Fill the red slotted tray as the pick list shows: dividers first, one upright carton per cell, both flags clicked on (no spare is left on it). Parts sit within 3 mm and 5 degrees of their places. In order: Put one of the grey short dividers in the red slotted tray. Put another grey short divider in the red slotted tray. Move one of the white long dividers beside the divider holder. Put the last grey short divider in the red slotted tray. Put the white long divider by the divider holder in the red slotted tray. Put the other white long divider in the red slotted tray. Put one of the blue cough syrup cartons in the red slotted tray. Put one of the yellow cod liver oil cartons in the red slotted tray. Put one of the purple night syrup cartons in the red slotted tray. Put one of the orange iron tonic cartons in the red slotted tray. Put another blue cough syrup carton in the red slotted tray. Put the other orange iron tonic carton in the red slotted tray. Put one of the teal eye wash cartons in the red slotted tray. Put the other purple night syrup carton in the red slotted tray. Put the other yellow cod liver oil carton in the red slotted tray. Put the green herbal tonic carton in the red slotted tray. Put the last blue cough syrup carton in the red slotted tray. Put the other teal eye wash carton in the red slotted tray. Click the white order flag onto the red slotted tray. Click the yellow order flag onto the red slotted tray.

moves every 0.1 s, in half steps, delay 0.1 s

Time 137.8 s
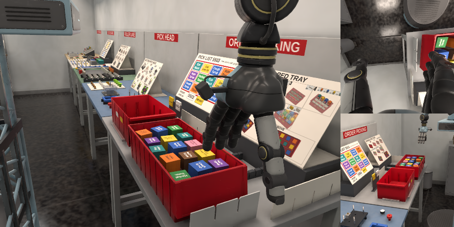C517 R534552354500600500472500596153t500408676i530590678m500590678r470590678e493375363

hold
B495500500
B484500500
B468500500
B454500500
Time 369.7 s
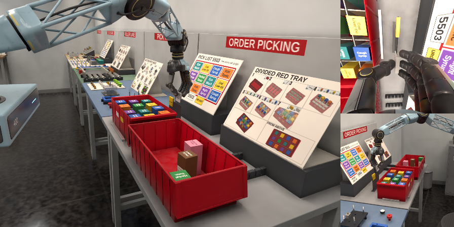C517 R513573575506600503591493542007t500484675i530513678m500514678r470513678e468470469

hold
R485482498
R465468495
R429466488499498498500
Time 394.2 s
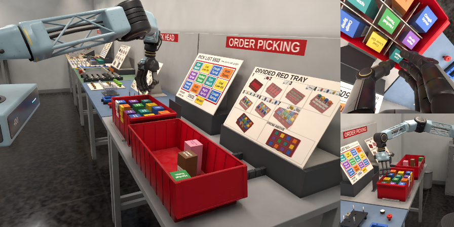C517 R469577601489599503411488544008t500483676i530514678m500514678r470514679e465492485

R501528502504482499500t500501500i500499500m500499500r500499500
Rt500501500i500499500m500499500r500499500
Rt500505498i500497499m500497499r500497499
R499498498502500499500t500512495i500493497m500494497r500493497
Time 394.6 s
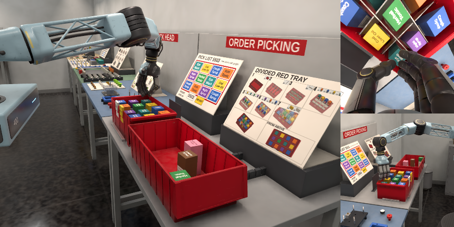C517 R469581602488599504408488536005t500485675i530512678m500513678r470512678e465494485

Rm500494498
Rt500507498i500496499r500496499
Rt500503499i500499500m500497499r500499500
R501508502500504500500t500494504i500506503m500502502r500506503e501510504
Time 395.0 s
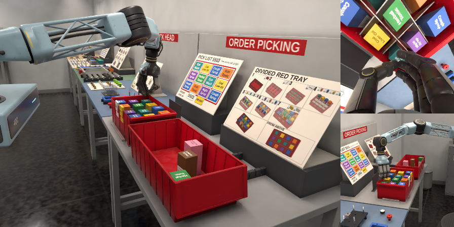C517 R469581601489599505408488536000t500492672i530506675m500511677r470506675e465494484

R502520501500508500500m500502501e502516501
R502528501500510500500e502516501
R502526501500508500500t500497501e501512502
R500518500500506500500e501508502
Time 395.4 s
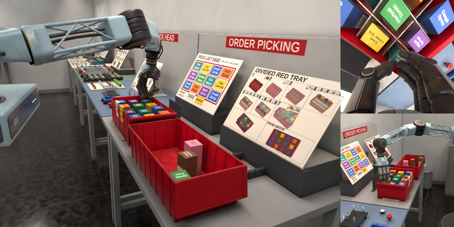C517 R470585602489599505410488541003t500487676i530512678m500513678r470512678e466496485

R502514499i500501500e501508502
R500508500e502508499
R498504501e499504504
R494502502e499500502
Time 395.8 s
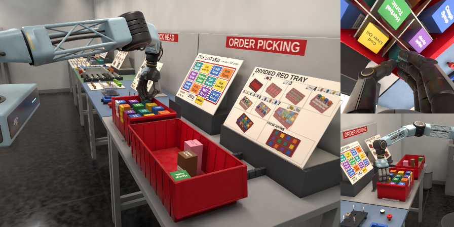C517 R470587602489599505410488543004t500486676i530512678m500513678r470512678e466498485

R493502504
hold
Rt500499500
hold
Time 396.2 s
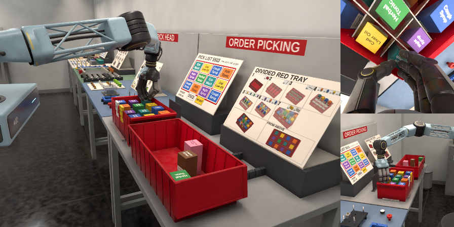C517 R469587603489599505410488543004t500485675i530513678m500513678r470512678e465498486

hold
R496502501
R494502502t500499501
R494502502
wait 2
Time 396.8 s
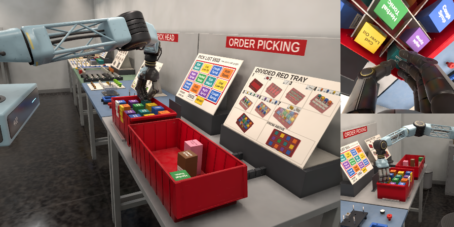C517 R468587603489599505410488543005t500484676i530513678m500513678r470512678e465497486

R498504501t500501500
R496504501
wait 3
R496502501
hold
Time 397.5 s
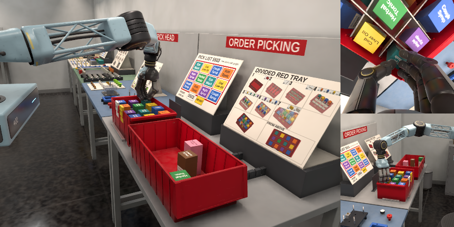C517 R468587603489599505410488543004t500486676i530513678m500513678r470512678e465497486

R496502501
hold
hold
R498502501
R496502501
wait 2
Rr500501500
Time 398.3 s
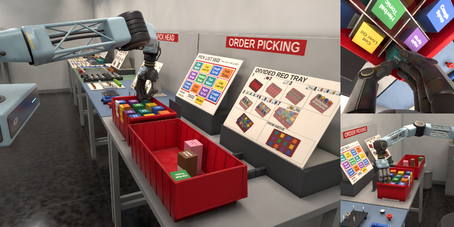C517 R467587603489599505410488543004t500486676i530513678m500513678r470512678e465497486

hold
Rr500502500
R498500501t500499500
R500496500
R499486498
R501476498
R501470498
R502470499r500499500
